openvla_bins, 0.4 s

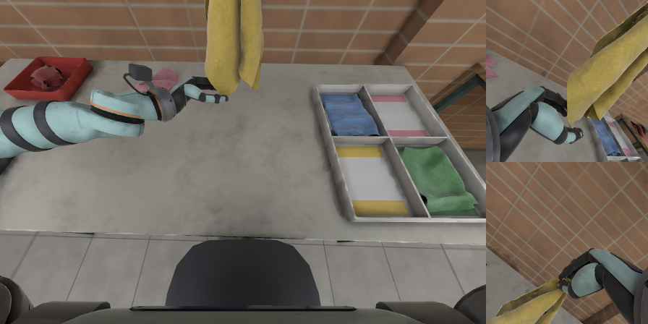R -21 -326 164, -6 13 99, 9 -99 13, 1, tips 13 35 103, 17 47 105, 3 50 105. L -46 -156 368, 98 5 19, 8 76 -64, 33, tips 13 -17 105, 18 -62 105, 4 -62 106. Base. Head 0 49. Camera 451, 0 -46 -89

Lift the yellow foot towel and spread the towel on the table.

128 128 128 128 128 128 0 128 128 128 128 128 128 128 128 128 127 127 128 131 155 105 101 128 128 128 128 129 128 128 128 128 128 128 128 128 128
